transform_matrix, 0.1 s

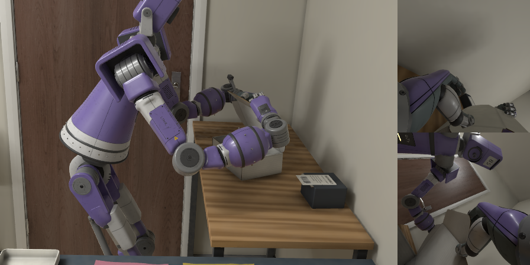R 469 -24 245, 16 92 -37, -47 40 79, 41, tips 12 19 124, 21 74 125, 4 75 125, -12 76 121. L 478 263 188, -12 -99 0, -99 12 0, 57, tips 14 -11 124, 21 -82 125, 4 -82 125, -13 -83 121. Base. Camera 222 -1705 748, 2 94 -33, 100 0 6
right matrix: -0.868 -0.471 0.158 0.469 -0.048 0.397 0.917 -0.024 -0.494 0.788 -0.367 0.245; gripper: 0.041; thumb: 0.012 0.019 0.124; index: 0.021 0.074 0.125; middle: 0.004 0.075 0.125; ring: -0.012 0.076 0.121
left matrix: -0.004 -0.993 -0.120 0.478 -0.002 0.120 -0.993 0.263 1.000 -0.004 -0.003 0.188; gripper: 0.057; thumb: 0.014 -0.011 0.124; index: 0.021 -0.082 0.125; middle: 0.004 -0.082 0.125; ring: -0.013 -0.083 0.121
base: 0.000 0.000 0.000

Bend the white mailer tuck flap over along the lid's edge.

right matrix: -0.902 -0.414 0.122 0.471 -0.060 0.399 0.915 -0.024 -0.428 0.818 -0.385 0.247; gripper: 0.044; thumb: 0.007 0.017 0.124; index: 0.022 0.075 0.125
left matrix: -0.003 -0.993 -0.120 0.478 -0.004 0.120 -0.993 0.263 1.000 -0.002 -0.004 0.188; thumb: 0.014 -0.010 0.124
